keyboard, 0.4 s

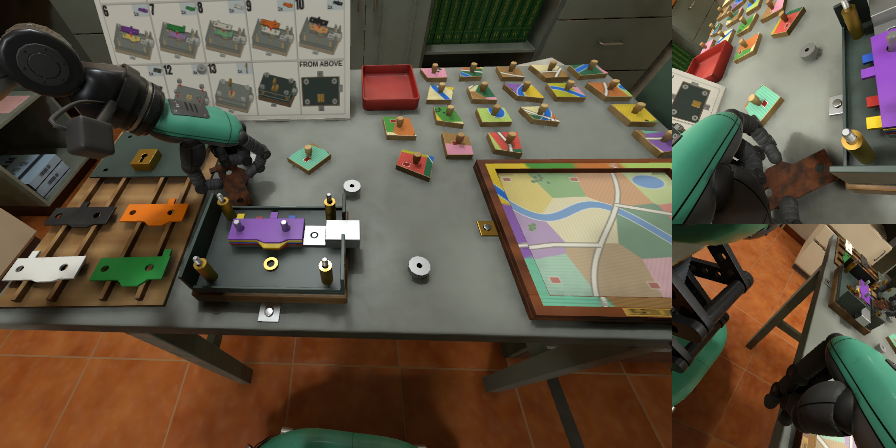R 275 256 36, 0 100 -1, -100 0 8, 0, tips 15 59 118, 24 48 125, 5 40 120, -10 42 60, -21 41 54. L -159 297 299, 1 100 0, -88 1 -47, 20, tips 16 -22 107, 17 -70 108, 6 -44 64, -10 -43 57, -22 -42 52. Base. Head 6 34. Camera 1108, -3 80 59, 100 4 0

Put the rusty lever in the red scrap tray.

L> a1 f2 x15
